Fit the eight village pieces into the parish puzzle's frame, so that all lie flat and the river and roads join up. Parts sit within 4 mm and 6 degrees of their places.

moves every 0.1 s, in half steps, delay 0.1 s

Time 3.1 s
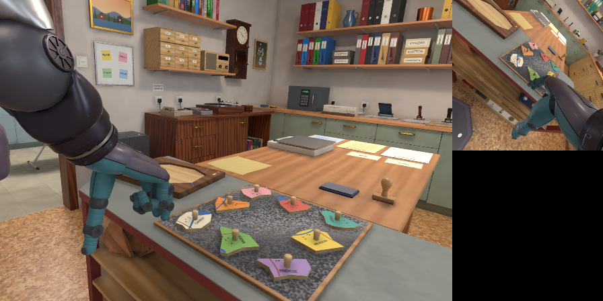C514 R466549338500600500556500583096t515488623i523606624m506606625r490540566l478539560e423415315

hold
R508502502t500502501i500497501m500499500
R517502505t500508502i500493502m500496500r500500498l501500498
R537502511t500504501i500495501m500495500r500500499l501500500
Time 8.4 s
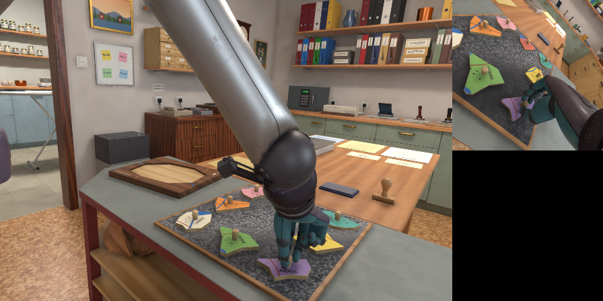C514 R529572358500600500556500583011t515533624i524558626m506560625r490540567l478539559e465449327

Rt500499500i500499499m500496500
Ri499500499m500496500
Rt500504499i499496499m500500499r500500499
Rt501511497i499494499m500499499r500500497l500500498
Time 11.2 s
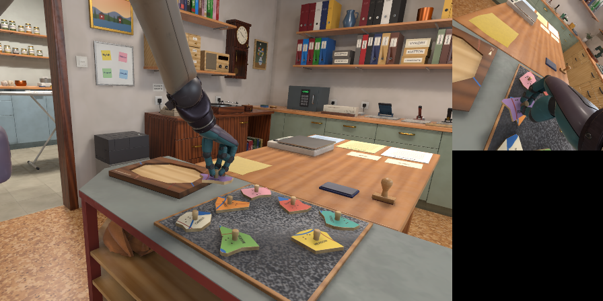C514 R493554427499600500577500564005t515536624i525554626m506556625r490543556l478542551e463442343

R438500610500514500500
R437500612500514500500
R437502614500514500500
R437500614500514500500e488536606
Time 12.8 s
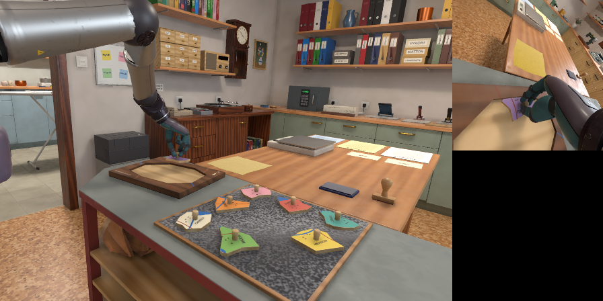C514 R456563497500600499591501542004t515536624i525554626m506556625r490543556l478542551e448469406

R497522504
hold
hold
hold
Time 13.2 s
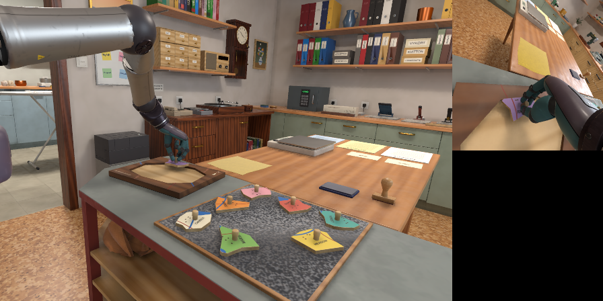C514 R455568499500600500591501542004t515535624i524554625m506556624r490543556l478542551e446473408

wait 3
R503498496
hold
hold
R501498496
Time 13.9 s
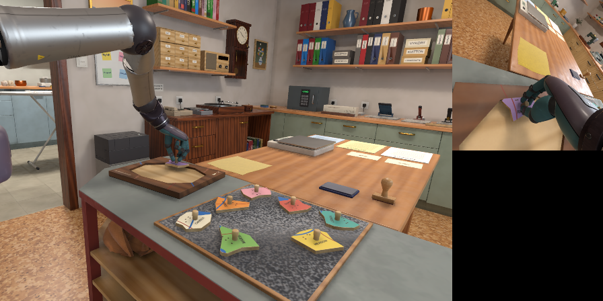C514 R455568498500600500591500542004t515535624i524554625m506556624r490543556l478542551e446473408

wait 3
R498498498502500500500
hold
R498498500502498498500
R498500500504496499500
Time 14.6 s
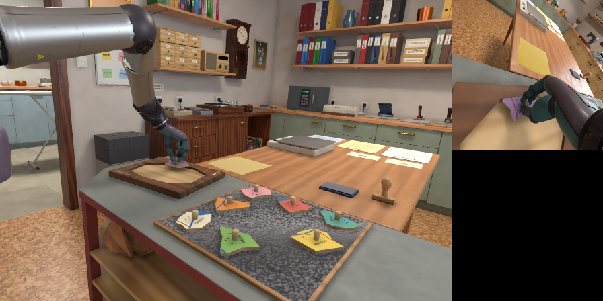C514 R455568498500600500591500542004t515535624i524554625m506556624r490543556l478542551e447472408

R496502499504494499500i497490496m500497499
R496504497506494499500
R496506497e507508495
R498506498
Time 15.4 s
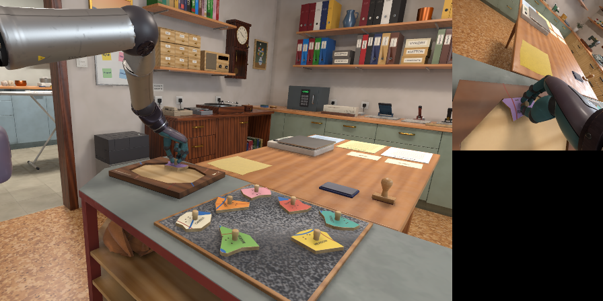C514 R454570499501600504589498545005t515535624i523554625m506556625r490543556l478542551e448473407

R498500498
R498502500500498500500
R498504500
R500506500498496500500
R500506500
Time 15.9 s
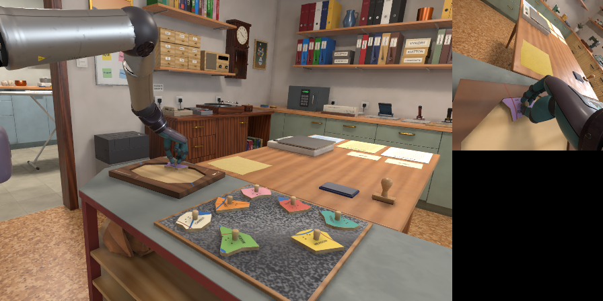C514 R454570499501600503589498546005t515535624i523554625m506556625r490543556l478542551e447474407

hold
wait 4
R502500500
hold
hold
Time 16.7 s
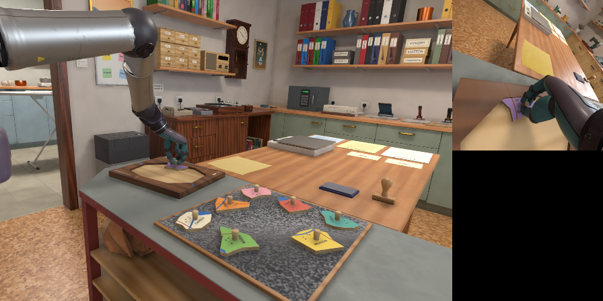C514 R454571499501600503588498547005t515535624i523553625m506556625r490543556l478542551e447474408

hold
Rt502509498i499494498m500498500
Rt501503499i500498499m500499500
Rt500499500i500501500m500501500
Rt500498500i500502500m500502499
Rt500499500
hold
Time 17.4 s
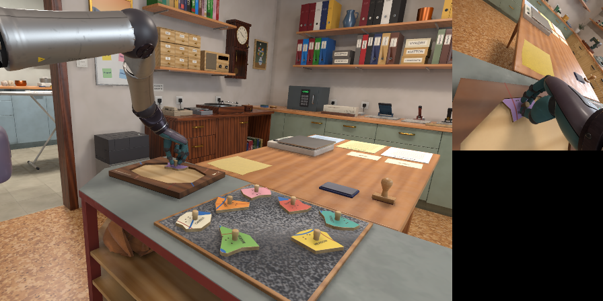C514 R454571499501600503588498547010t515532624i524555625m506558624r490543556l478542551e447475408

Rt500497500i500504500m500503500
Ri500505500
Rt500498500i499504500
Rt500501500i500505500m500502501r500498504l501498502
Rt500497500i500507500m500506501r500499503l501497503
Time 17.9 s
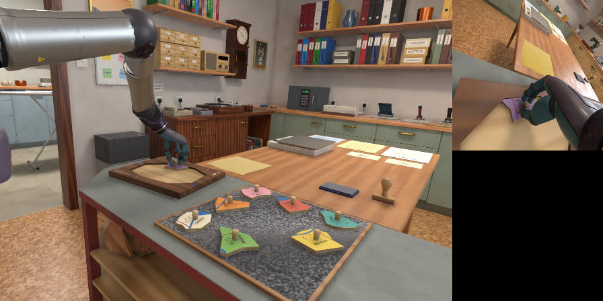C514 R454571499501600503588498547016t515529624i523559625m506561624r490543556l478542551e447475408

Rr500498507l500499504
Rr500500504l500499503
Rr500500503
Rr500500502l500500502
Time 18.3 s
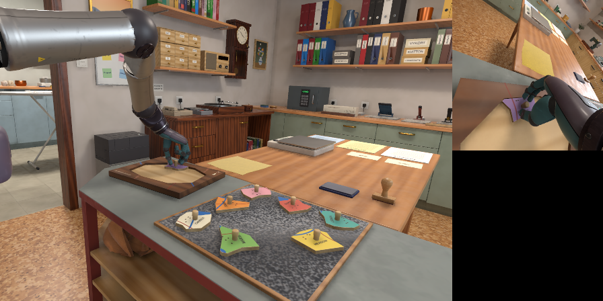C514 R454571499501600503588498547025t515527624i523566625m506567625r490541563l479539556e447475408

Rr500500502l500500502
Rr500500502
Rr500500502l501500502
hold
Rr500499501l500500502
Rl500500501
R500494498
R501486496
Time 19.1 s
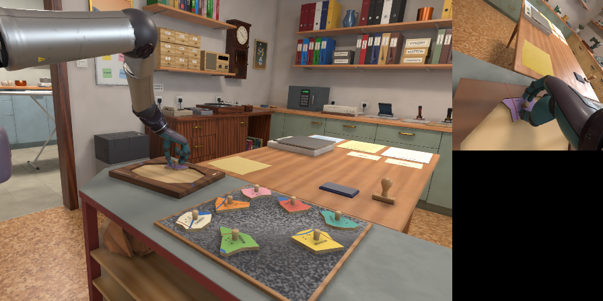C514 R454571499501600503588498547025t515527624i523566625m506567625r490540566l479539560e447475408

R508474491
R520462481
R539456467i500501500
R559458450500502500500e536464450
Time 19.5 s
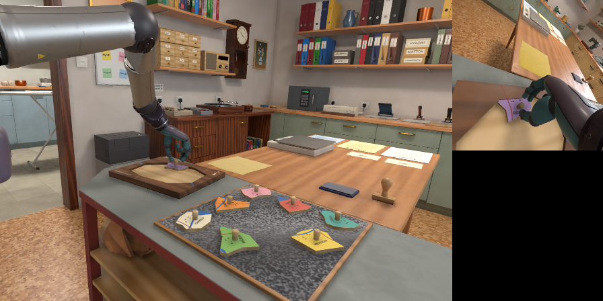C514 R456567498501600503588498547025t515527624i523566625m506567625r490540566l479539560e448472406

R578466436500504500500
R589474428500506500500
R595480423500506500500m500501500e544474431
R595484419500506502500
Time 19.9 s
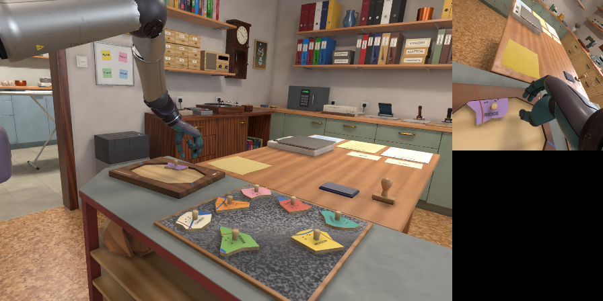C514 R471561486501600503589498545026t515527624i523567625m506567625r490540566l479539560e456464394

R593486418500506502500
R593488418500506500500e536484432
R593492420498508500500t500499500i500501500
R593494420498508500500
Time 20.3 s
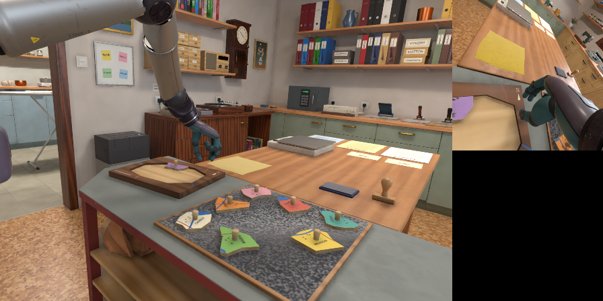C514 R486559474501600503591498542026t515527624i523567625m506568625r490540566l479539560e461461385

R593496420e526494438
R595496419500506500500
R597496419500506500500m500501500
R597496421500508500500e522504441
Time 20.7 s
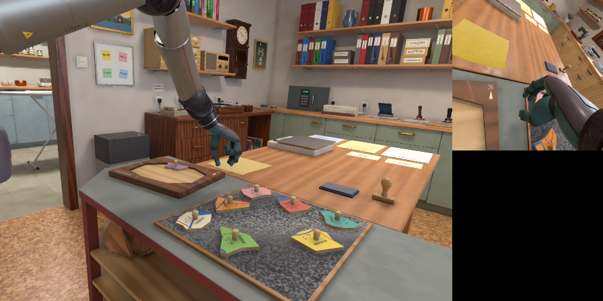C514 R504559459501600502593499538027t515526624i524568625m506568625r490540566l479539560e467459371

R595496423
R595498421500506500500
R595498419498506500500e517512446
R595500419498508500500
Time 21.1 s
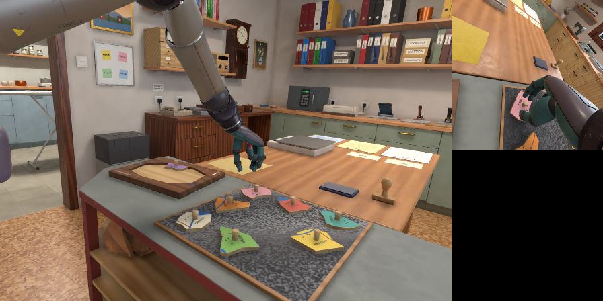C514 R519559447500600502594499535028t515526624i524568625m506569625r490540566l479539560e469460364

R595500421500508500500
R593498422500508500500e515524454
R593498422500506500500
R593500422500506500500
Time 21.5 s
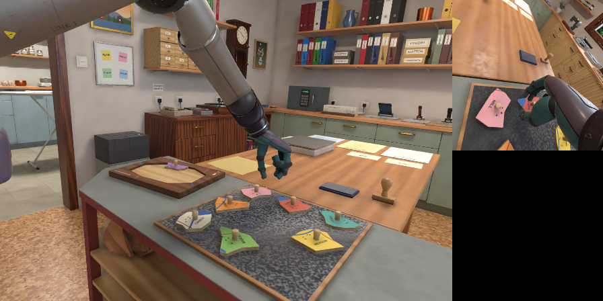C514 R535559434500600501595500530028t515526624i524568625m506569625r490540566l479539560e472463356

R595502423500506500500e515538464
R595504423498506500500
R592506424498506500500
R586508425500506498500e513550476
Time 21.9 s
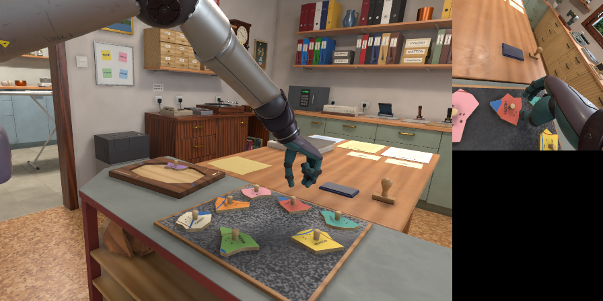C514 R551559421500600500596500527028t515526624i524568625m506569625r490540566l479539560e474469349

R579512428500506498500
R570518434
R557524448
R544530462
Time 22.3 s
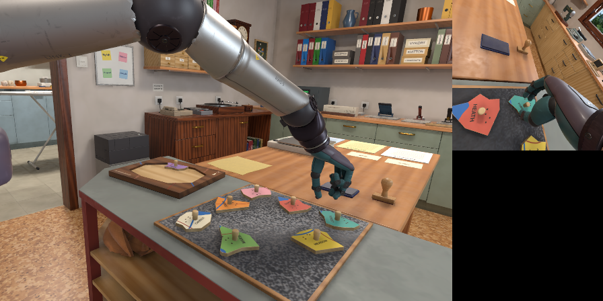C514 R565562409500600500597500525028t515526624i524568625m506569625r490540566l479539560e476477345

R529530475
R514526489
R505518495
hold
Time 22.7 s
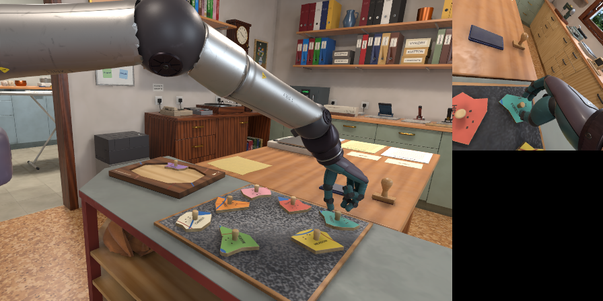C514 R570568405500600500597500524028t515526624i524568625m506569625r490540566l479539560e477485346

hold
hold
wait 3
R496496501
hold
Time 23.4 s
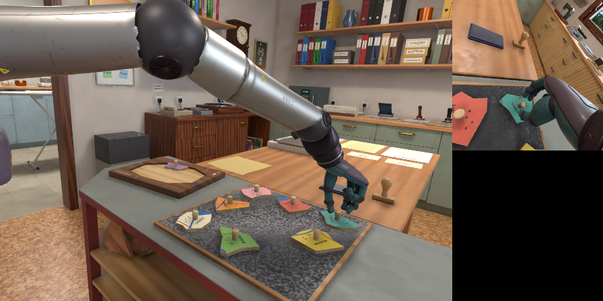C514 R570568405500600500597500524028t515526624i524568625m506569625r490540566l479539560e477485346

hold
R496498499
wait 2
R498500500m500499500
R498504500t500501500
R500510498t501506499i500498500m500497499r500500499l500500499
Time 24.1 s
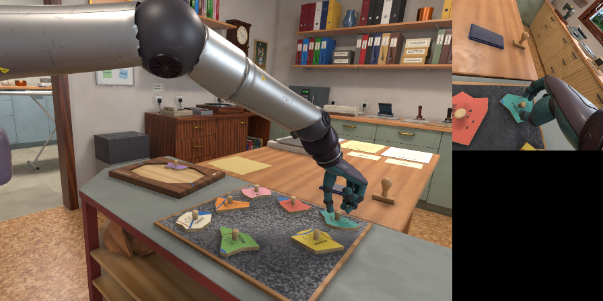C514 R570568405500600500597500524028t515526624i524568625m506568625r490540566l479539560e477485346

R500514498t500501500i501500500m500499500r499500500l501500500
R500514498t501504499i500498499m500498499r500500499l500500499
R498510500t500498500i500499500m500500501r500500501l500500501
hold
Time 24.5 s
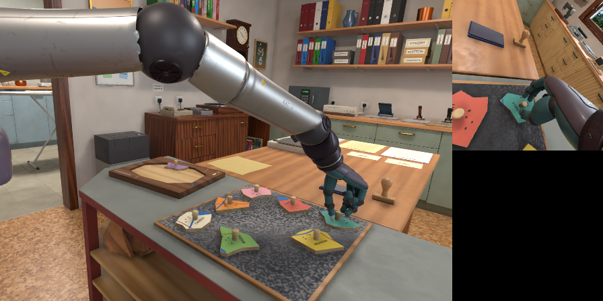C514 R571571405500600500597500524023t515529624i524567625m506566625r490540566l479539559e477487346

hold
R498500500
Rt500503500i500495500m500494499
hold
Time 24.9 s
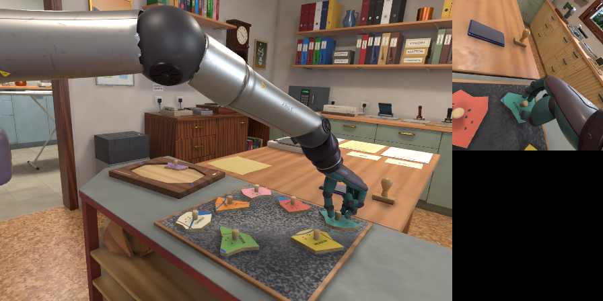C514 R571572405500600500597500524022t515528624i524565625m506565626r490540566l479539560e477487347

Rt500504501i500495500m500494500
Rt500503500i500495500m500495500
Rt500504500i500495500m500495500
Rt500505500i500495500m500494500
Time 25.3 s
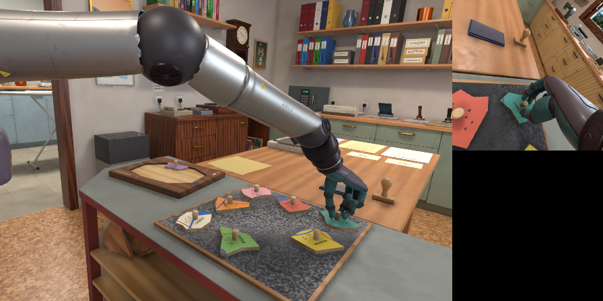C514 R571572405500600500597500524011t515532624i524559626m506558625r490540566l479539560e477487347

Ri500494500m500495500
Rt500501500i500499500m500499500
Rt500505498i499497498m500498498r500500499l500500499
Rt501510496i498496497m500497497r500500497l501500497
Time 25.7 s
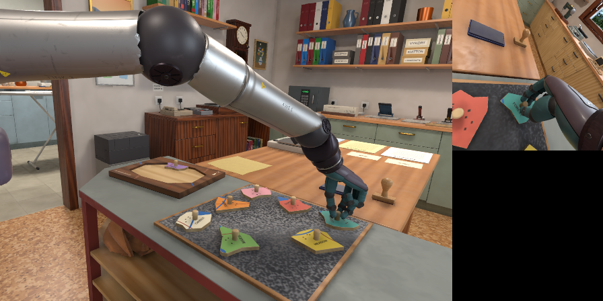C514 R571572405500600500597500524008t515533625i524556626m506555626r490540566l479539560e477487347

Rt501512496i498495498m500495497
Rr500500497l501500497
Rt501510497i499494498r500500497l501500497
Rr500500497
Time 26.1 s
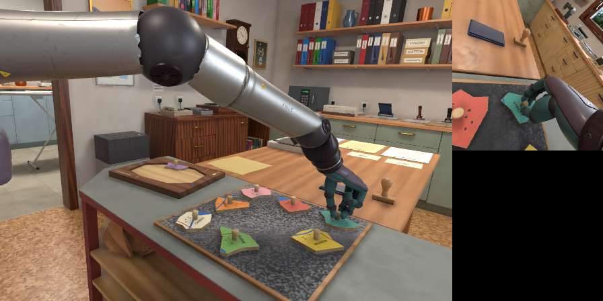C514 R571572405500600500597500524006t515535624i523557625m507555625r490540563l479539556e477487347

Rr500500497l500500498
Rr500500497l500500498
hold
Rr500501497l500501498
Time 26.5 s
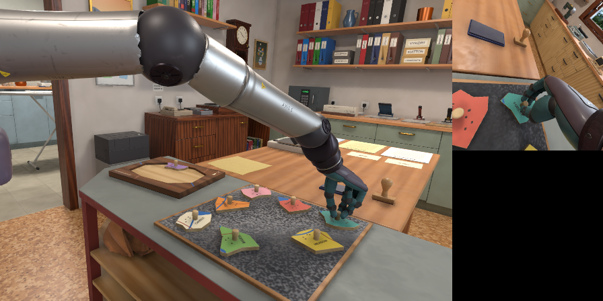C514 R571572405500600500597500524006t515535624i524556625m507555625r490540559l479539553e477487347

R496496499
R496488499
R496478499e501494494
R489464506r499501499l500501499
R477452514
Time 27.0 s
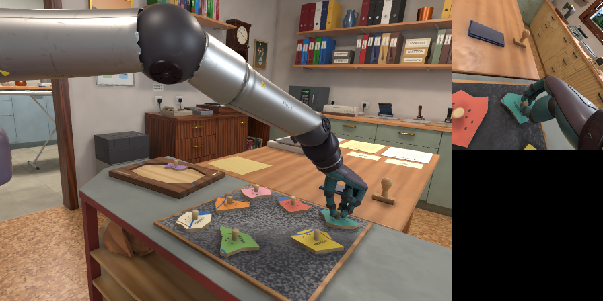C514 R570570405500600500597500524006t515535624i524556625m507555625r490541557l479540552e477486346

R455446532500496500500
R434450546500490500500r500502499l500501500e492438488
R415458559500480500500
R406466565500474500500
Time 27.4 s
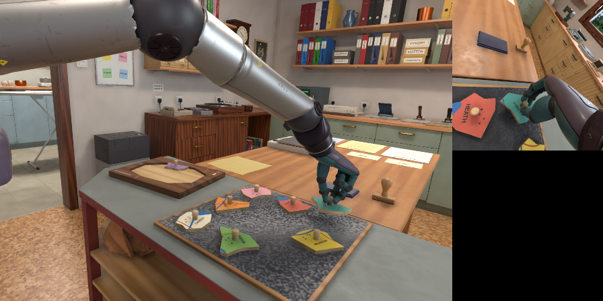C514 R565563410500600500596500526006t515535624i524556625m507555625r490542556l478541551e476478345

R399472570500472502500e489450494
R395476569500470502500
R393478571502470502500
R393480569502470500500e489464506
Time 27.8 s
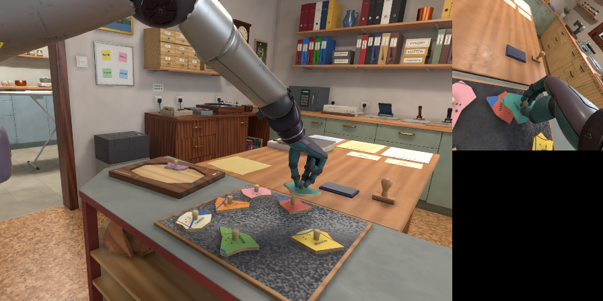C514 R546557422500600500590500543006t515535624i524556625m507555625r490543556l478542551e474466343

R393486569500470500500
R397488570500470500500
R397492570500470500500e494484519
R397494570502470502500
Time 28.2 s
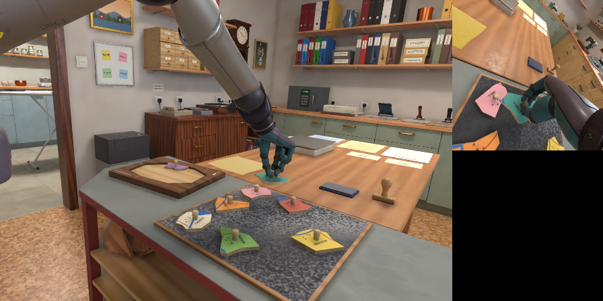C514 R531555433500600500582500557006t515535624i524556625m507555625r490543556l478542551e472462345

R397494570502468502500
R399494570500468500500e496494530
R399494570500470500500
R396496572500470500500
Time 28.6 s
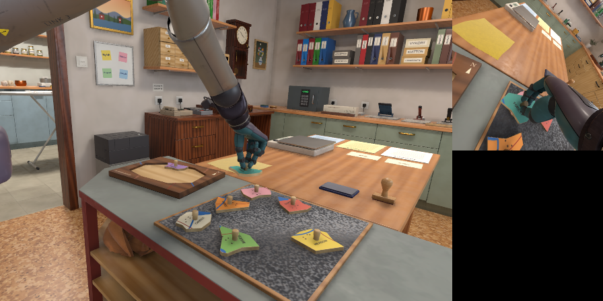C514 R511554447500600500569500572006t515535624i524556625m507555625r490543556l478542551e471460351

R395498569502470500500e497500538
R395498569502470500500
R395500567502470502500e496508542
R395500569500470500500e495510548
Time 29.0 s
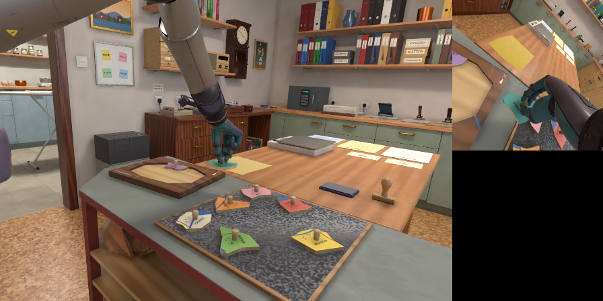C514 R496554457500600501557500582006t515535624i524556625m507555625r490543556l478542551e471459356

R393502569500470500500
R393502569500470500500
R394502571502470500500e491518559
R394502571502470500500
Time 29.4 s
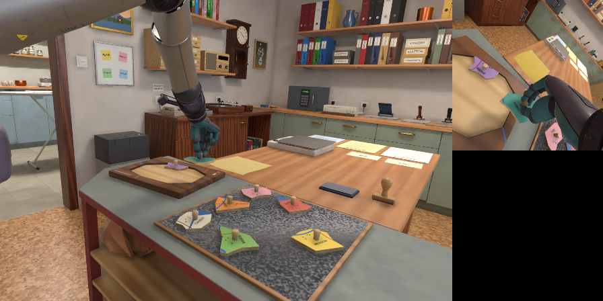C514 R476555471499600500539500592006t515535624i524556625m507555625r490543556l478542551e469461367

R396506572502470500500e488528563
R397510568500470500500
R398514566500470500500e483536566
R400512564500472500500
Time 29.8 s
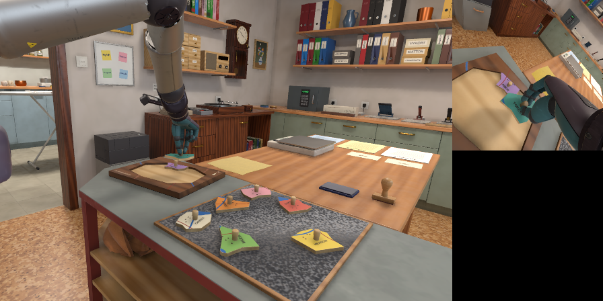C514 R458556483499600501522500597006t515535624i524556625m507555625r490543556l478542551e466465378

R407516561502478500500
R418520555502486500500e473530564
R430528547
R442532538
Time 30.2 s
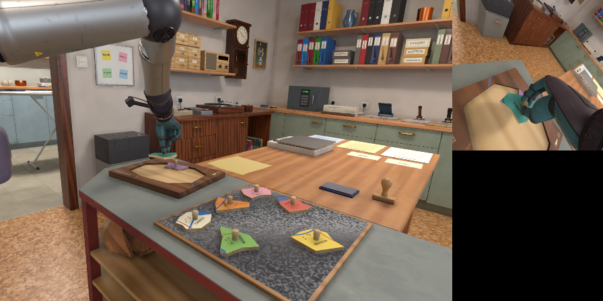C514 R443559494499600501510499599006t515535624i524556625m507555625r490543556l478542551e462470389

R458534526
R472534517
R486528508
R495520503
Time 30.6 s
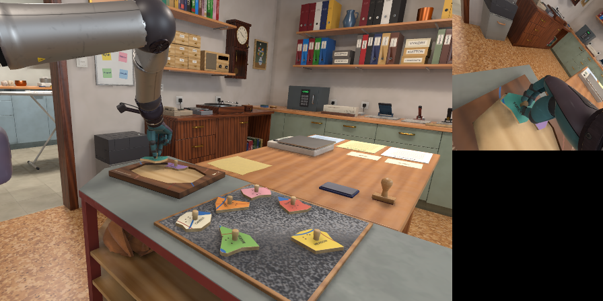C514 R436565498499600501510499600006t515535624i524556625m507555625r490543556l478542551e459473394

hold
hold
hold
hold
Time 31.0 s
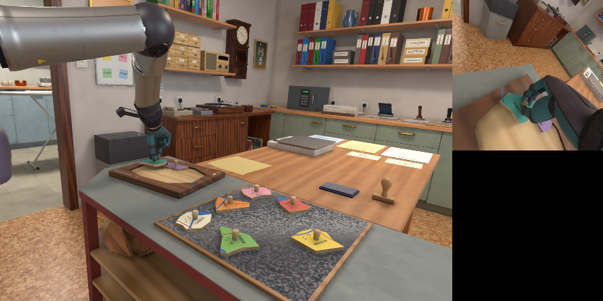C514 R435568499499600501510499600006t515535624i524556625m507555625r490543556l478542551e458474395

hold
hold
R503500494
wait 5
R500500500
R500502500
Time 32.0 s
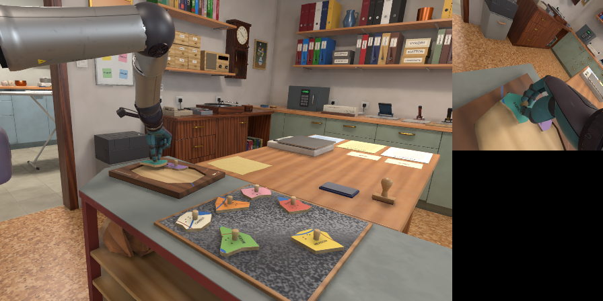C514 R436568499499600501510499600006t515535624i524556625m507555625r490543556l478542551e459474395

R498506500500498500500
R498508498e504514501
R498508498
R501506496502500500500m499496499
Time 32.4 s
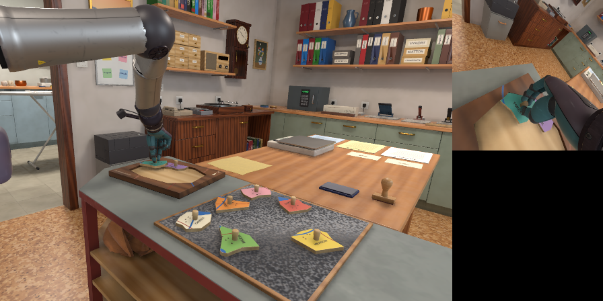C514 R435569499499600501509499600006t515535624i524556625m507555625r490543556l478542551e459475395

hold
hold
hold
R498498500500500498500t501509498i499495499m500498499
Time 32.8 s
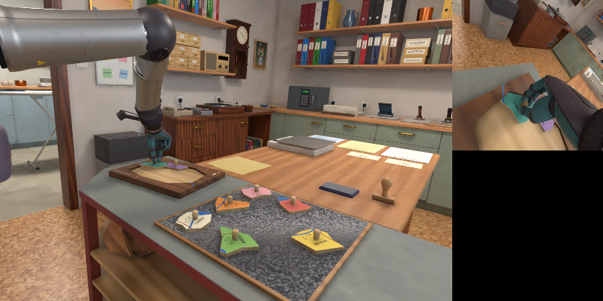C514 R436570499499600502509498600005t515535624i524556625m506554625r490543556l478542551e459476395

Rt501507498i500496499m500499499
R500498502501502496500
R502500500503502496500
R500500502503504496500
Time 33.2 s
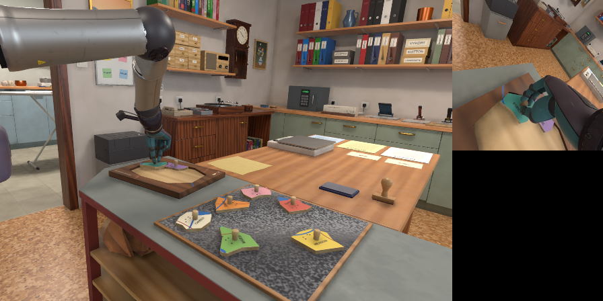C514 R436570499500600502510498600005t515536624i525557626m506555625r490543556l478542551e459476396

R500502502
R500502502
R500502500
R500502498
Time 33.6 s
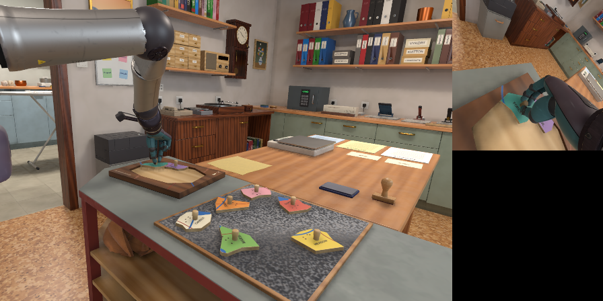C514 R436570500501600503511497599005t515536624i525557626m506555625r490543556l478542551e458476396

hold
hold
hold
Rt500503499i499498499m500499500
R498500498t500501500i500501500m500500501
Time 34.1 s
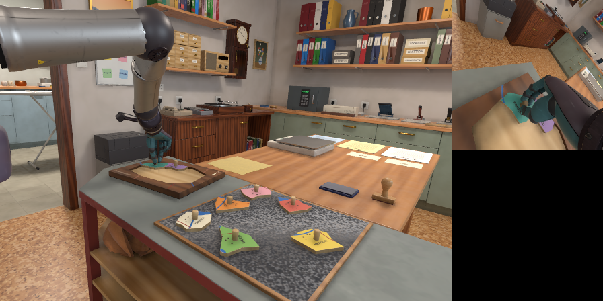C514 R436571500501600503511497599005t515535624i525556626m506555625r490543556l478542551e458476397

Rt500498500i500502500m500502500
Rt500496500i500504500m500505500
Rt500496500i500504500
Rt500498500m500503500
